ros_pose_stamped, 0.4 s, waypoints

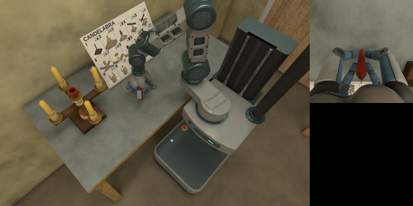R 221 -326 67, 0 1 -100, 71 -71 -1, 33, tips 0 -26 158, 26 0 157, 0 26 158, -26 0 157. Base. Camera 595 137 938, -37 -36 -86, -71 71 1
pose: {position: {x: 0.2211, y: -0.3256, z: 0.0673}, orientation: {x: -0.924, y: -0.383, z: -0.001, w: 0.004}}
gripper: {position: 0.0333}
thumb: {thumb_x: 0.0000, thumb_y: -0.0264, thumb_z: 0.1576}
index: {index_x: 0.0259, index_y: 0.0000, index_z: 0.1572}
middle: {middle_x: 0.0000, middle_y: 0.0260, middle_z: 0.1576}
ring: {ring_x: -0.0259, ring_y: 0.0000, ring_z: 0.1572}
base: {forward: 0.0000, left: 0.0000, turn_left: 0.000}

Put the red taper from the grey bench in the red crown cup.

pose: {position: {x: 0.2215, y: -0.3260, z: 0.0521}, orientation: {x: -0.924, y: -0.382, z: -0.003, w: 0.001}}
gripper: {position: 0.0189}
thumb: {thumb_x: 0.0000, thumb_y: -0.0181, thumb_z: 0.1577}
index: {index_x: 0.0194, index_y: 0.0000, index_z: 0.1573}
middle: {middle_x: 0.0000, middle_y: 0.0181, middle_z: 0.1577}
ring: {ring_x: -0.0194, ring_y: 0.0000, ring_z: 0.1573}
